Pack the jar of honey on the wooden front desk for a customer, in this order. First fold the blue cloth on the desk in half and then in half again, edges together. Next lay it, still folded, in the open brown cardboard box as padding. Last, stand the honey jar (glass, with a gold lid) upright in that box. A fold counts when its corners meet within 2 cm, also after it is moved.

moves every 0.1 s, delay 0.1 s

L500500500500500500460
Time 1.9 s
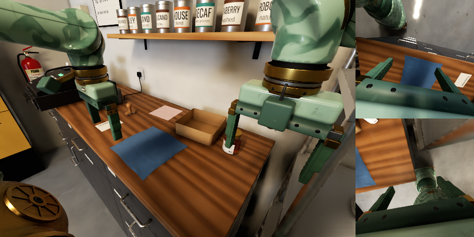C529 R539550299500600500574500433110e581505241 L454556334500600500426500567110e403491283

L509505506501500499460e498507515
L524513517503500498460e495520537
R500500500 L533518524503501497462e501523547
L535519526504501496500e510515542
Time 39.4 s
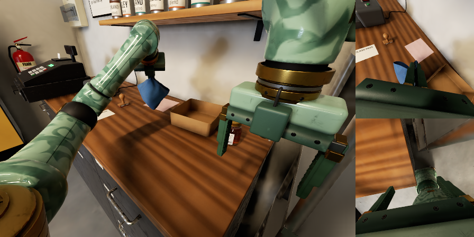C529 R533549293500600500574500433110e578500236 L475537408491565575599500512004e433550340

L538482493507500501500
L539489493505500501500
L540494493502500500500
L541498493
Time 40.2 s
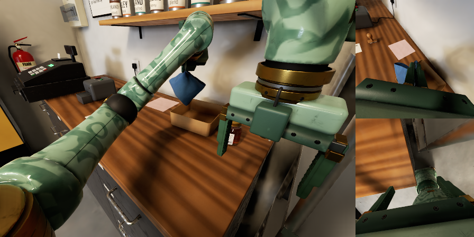C529 R533549293500600500574500433110e578500236 L510531403490559580599500512004e462546342

L535509493
L528514495
L519518497
L514520498
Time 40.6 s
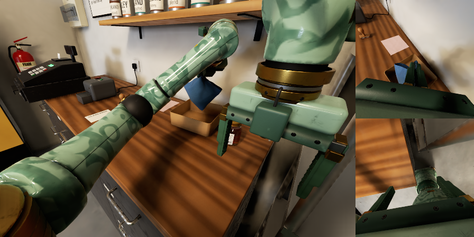C529 R533549293500600500574500433110e578500236 L524536401490559580599500512004e473546340

L513520498
L508512498
L502503499
hold
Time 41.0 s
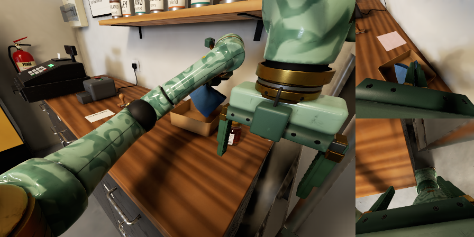C529 R533549293500600500574500433110e578500236 L529542400490559581599500512004e475549339

hold
hold
hold
hold
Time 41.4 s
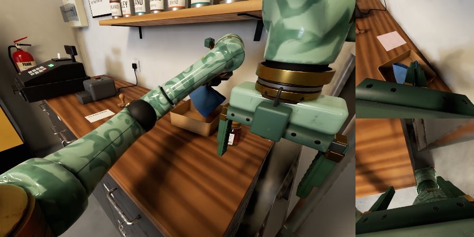C529 R533549293500600500574500433110e578500236 L529542400491559580599500512004e475549340

hold
hold
hold
hold
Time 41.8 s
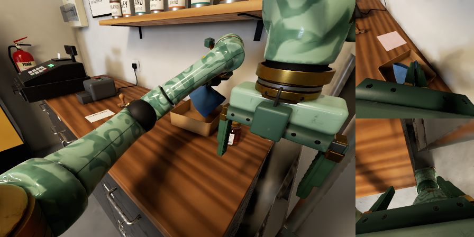C529 R533549293500600500574500433110e578500236 L529542400491559580599500512004e475549340

hold
hold
hold
hold
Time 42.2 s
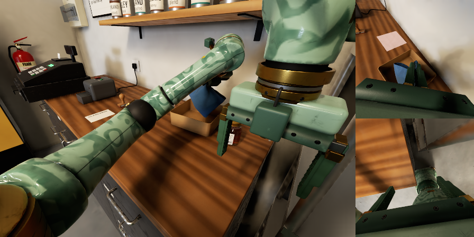C529 R533549293500600500574500433110e578500236 L529542400491559580599500512004e475549340

hold
hold
hold
hold
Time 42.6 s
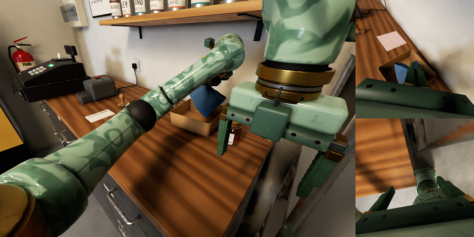C529 R533549293500600500574500433110e578500236 L529542400491559580599500512004e475549340

hold
L500514498
L500528498499499500500
L499533502498498500500
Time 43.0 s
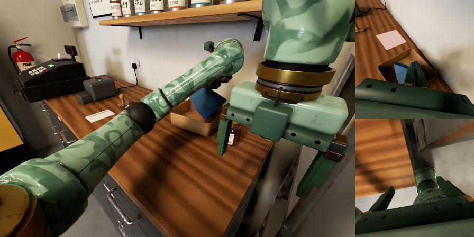C529 R533549293500600500574500433110e578500236 L529547400490559580599500512004e475551340

L498531506497498500500
L496526514497499500500
L495521522496499499500
L495521524496499499500
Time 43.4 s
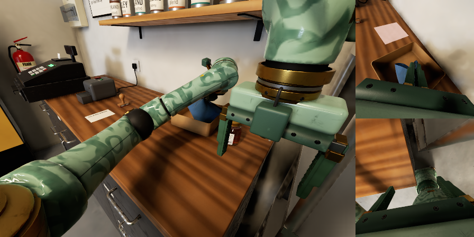C529 R533549293500600500574500433110e578500236 L528560405488562577599500515004e473556340

L495521523496499499500
L495522522496499499500
L495523521496499499500
L496525517495499499500
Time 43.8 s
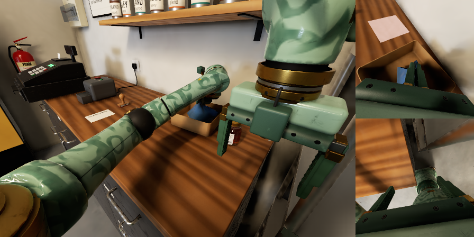C529 R533549293500600500574500433110e578500236 L526570415487568573599500517004e474556340

L497526514495500499500
L498525511495501499500
L498523509495500499500
L499521506495500499500
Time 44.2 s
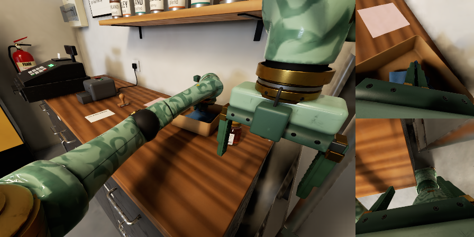C529 R533549293500600500574500433110e578500236 L525582422488573567599500517004e477556338

L499518504496500499500
L499510501
L499502500
hold
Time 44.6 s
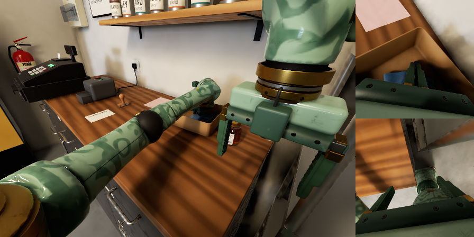C529 R533549293500600500574500433110e578500236 L524588423489576563599500517004e480556337

hold
L500499499500500500526
L500498499500500500540
L500496500500500500535
L500493498
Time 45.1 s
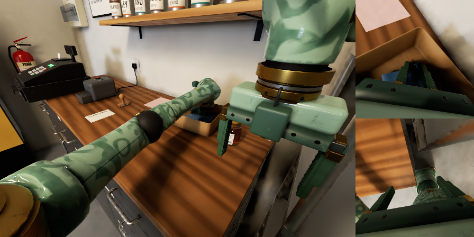C529 R533549293500600500574500433110e578500236 L524588423489577563599500517044e480556337

L501485491
L502477484500501499530
L503472476500505499500e480500506
L503471470500509500500
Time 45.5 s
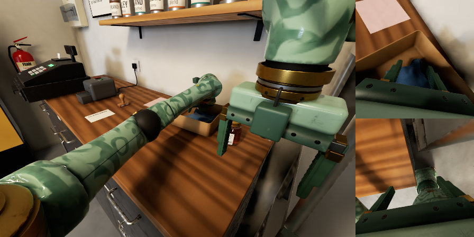C529 R533549293500600500574500433110e578500236 L525582420490576564599500516078e477556338

L501471467499511500500
L501472465499513500530
L503474463500515500500
L505477461499516500500
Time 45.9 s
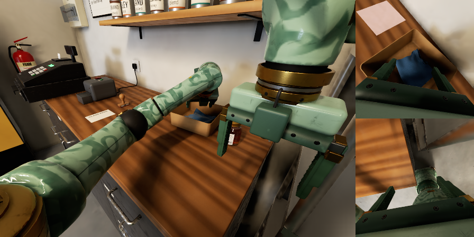C529 R533550293500600500574500433110e578501236 L526570406500576565600499500108e467557341

L506480459499518500500
L507484461499518501500
L505490475499512501500
L502496491
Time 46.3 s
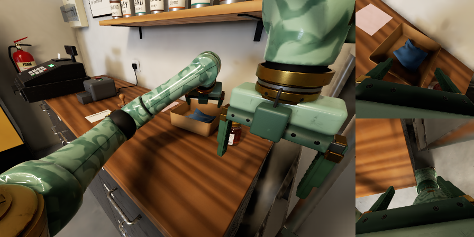C529 R533550293500600500574500433110e579501236 L529561389517576563597500474110e460558342

hold
hold
L500504515499498500460
L500509531498495500460
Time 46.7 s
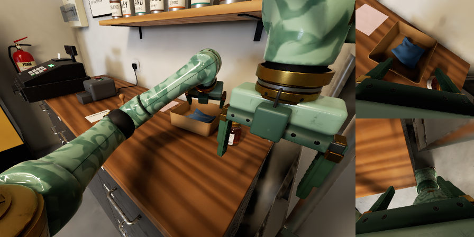C529 R533550293500600500574500433110e578501236 L529560387519577561596500471110e459557342

L500512538498494500460
L499511538498494500460
L499511536498494501460
L498514535498494501469
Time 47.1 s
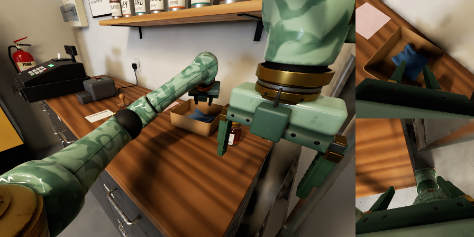C529 R533550293500600500574500433110e578500236 L529565402513579560598500478031e465557341

L498519530498494500500
L497524524499494500500
L497526519499494500500
L497526516498495500500
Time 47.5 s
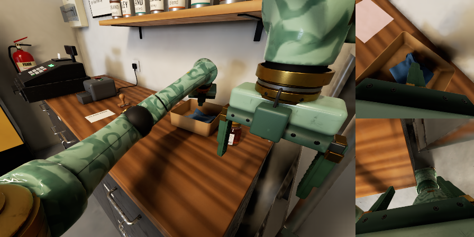C529 R533550293500600500574500433110e578500236 L528573415507582557599500488000e473554340

L498523511499497500500
L498518507
L498516506
L498515505
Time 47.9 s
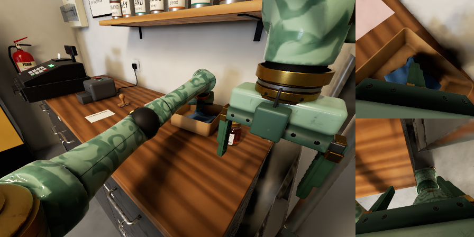C529 R533550293500600500574500433110e578500236 L528584421504583556600500493000e477555339

L499513504
L499511503
L499506501
L499505500
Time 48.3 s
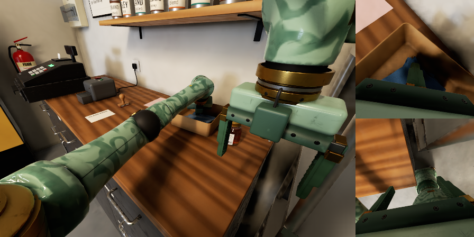C529 R533549293500600500574500433110e578501237 L527589423504583556600500493000e478556338

hold
hold
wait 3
L499494499
L499482497500500500540
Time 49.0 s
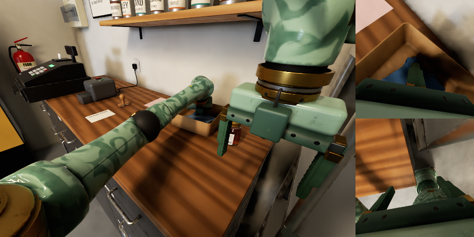C529 R533550293500600500574500433110e579501237 L527589423505582557600500493000e478557339

L500473489501502500540
L499469478502504500540
L499471471503505500527
L499473469503506499500e474505505
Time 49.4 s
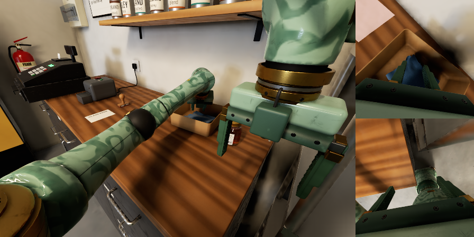C529 R533549293500600500574500433110e578500236 L527579418506581558599500489042e473557340

L499473467503507499500
L498475468503507500500
L499484480
L500495493
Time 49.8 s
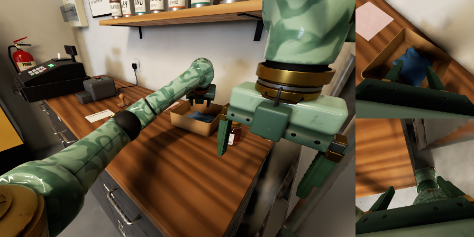C529 R533549293500600500574500433110e578500236 L526568404513578561598500480060e462558341

hold
hold
L501509509502508499506
L503520519504517498500
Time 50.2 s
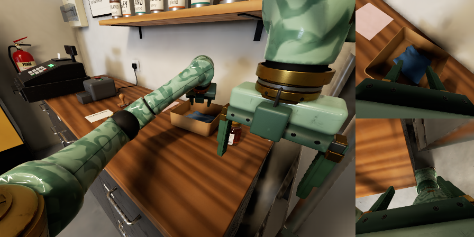C529 R533549293500600500574500433110e578500236 L527567402513578561598500479060e462558341

L503525524505520498500
L502522522505518498500
L502513513504511498500
L500504504502504499500
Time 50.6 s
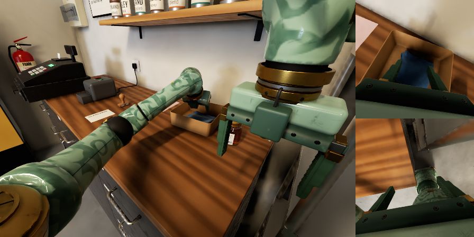C529 R533549293500600500574500433110e578500236 L528576411531574560589500455066e456563341

hold
hold
L499493496493489498476
L497486493485477495500
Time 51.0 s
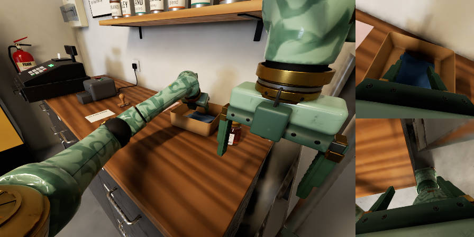C529 R533549293500600500574500433110e578500236 L528577413533572560587500451066e455564341

L497483491483473495500
L496484490483473495500
L495487490483473495500
L495489490483473495500
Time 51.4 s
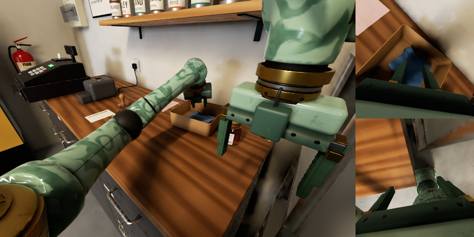C529 R533549293500600500574500433110e578500236 L527571410519584551598485488042e465557341

L495493490484473495500
L495496489484473495500
L494498489483473495500
L494499489483473495500
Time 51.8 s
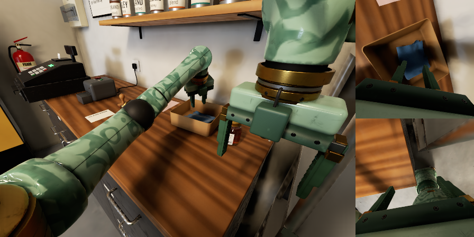C529 R533549293500600500574500433110e578500236 L525568405509594533592480533042e475548340

L494500488484473495500
L495500488485475495500
L496501492490485497500
hold
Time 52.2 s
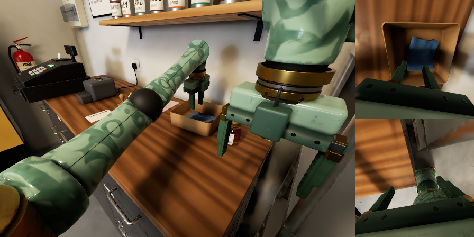C529 R533549293500600500574500433110e578500236 L522568401508599511570486570042e481540337

L499500499
hold
hold
hold
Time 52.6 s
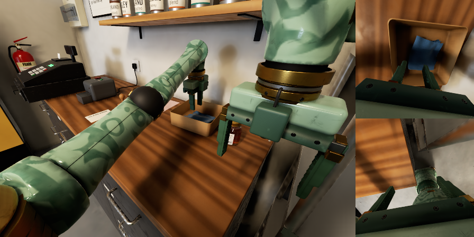C529 R533549293500600500574500433110e578500236 L522569400508599509567488573042e481539337

R500502500 L500503500
R501510500e502508502 L500511501e503515503
R501519501e505515504 L501520501499500501500e503530506
R501523501e506521505 L501525501e502539509
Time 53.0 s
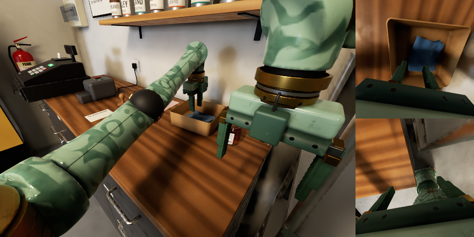C529 R533551293500600500574500433110e579500236 L521570399508599508567488573042e481540337

R500522500e507521506 L500523501e498540511
R499516498500500500500e505519505 L499515499e494533511
R498509497e503512503 L498507497501500499500e491520509
R498502498 L499500498e491505505
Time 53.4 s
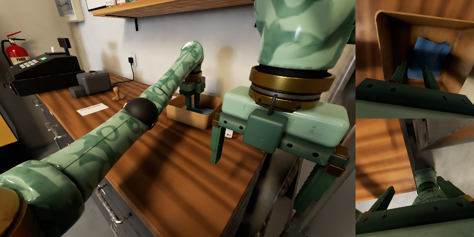C529 R529549288500600500574500433110e577499234 L518569395507599508567489573042e476546337

L499497498
hold
hold
hold
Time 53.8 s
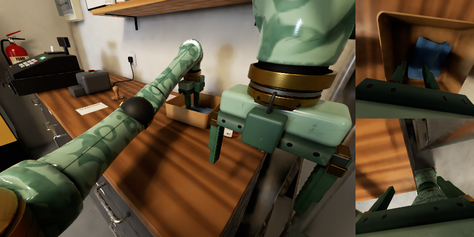C529 R529549288500600500574500433110e577499234 L517568395508599509567488573042e474547339

L499511499499499501495
L499521499497499503500e498505499
L499523500
L499517500
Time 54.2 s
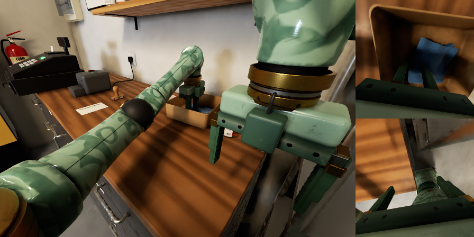C529 R529549288500600500574500433110e577499234 L517574395505600506567492574037e474548338

L499509499
L499503500
hold
hold
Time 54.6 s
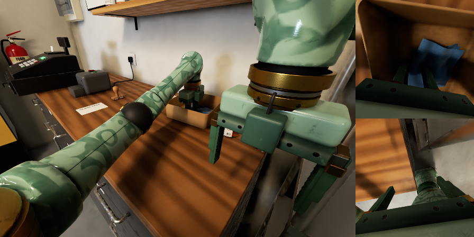C529 R529549288500600500574500433110e577499234 L517578395506600506567492574037e473551339

L501501501
L502501502499500501490
L502501502
L502501502500500500482
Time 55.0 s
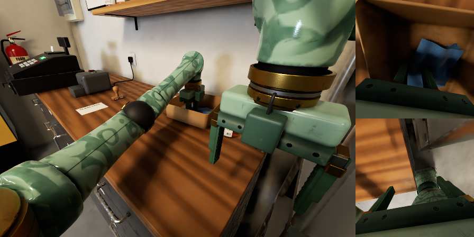C529 R529549288500600500574500433110e577499235 L518578396505600506567492574028e474550339

L502501502
L502502502500500500491
L502502502500500500491
L501502501500500500495
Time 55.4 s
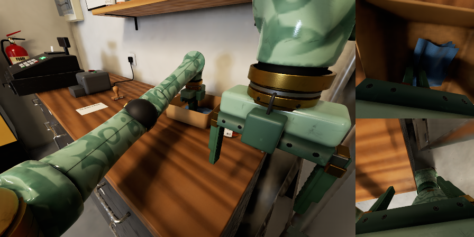C529 R529549288500600500574500433110e577499235 L519578397505600506567492574009e476548338

L500501501500500500495
hold
L500500500
L501498500
L501493501502500498500
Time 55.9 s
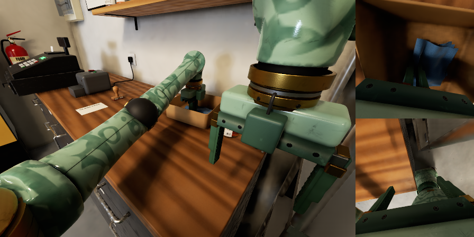C529 R529549288500600500574500433110e577499234 L519577397505600506567492574008e477547338

R500499499 L502487502505500496500
L502484502506500495500
L502485501505500495500
L501491500503500496500
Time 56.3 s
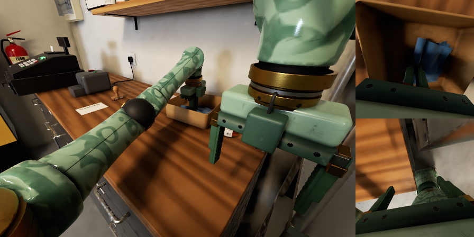C529 R529549288500600500574500433110e577499234 L520573398510599512566484573008e474548338

L500497500
hold
hold
hold
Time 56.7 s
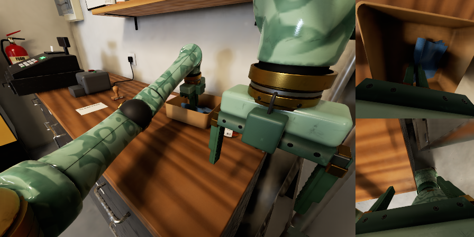C529 R529549288500600500574500433110e577499234 L520571398513598514565480573008e472549339

L503487503504500497500
L507475508508500493500
L509470510510500491500
L510472511510500491500
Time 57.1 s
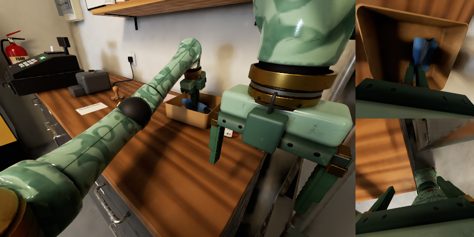C529 R529549288500600500574500433110e577499234 L522564400520596522564470571007e472547339

L511474512510500491500
L512475513510500492500
L512477513508500493500
L511481512506500495500
